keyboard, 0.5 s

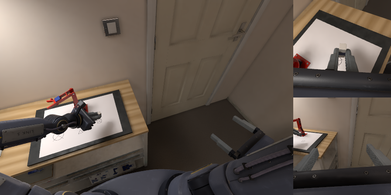R 286 465 237, -54 19 82, 82 -8 56, 110. L -258 633 395, 39 70 60, 72 17 -67, 14. Base. Camera 738, 0 77 63, 100 0 0

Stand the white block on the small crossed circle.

L> a23 f47 w8 i2 q10 l12 x4
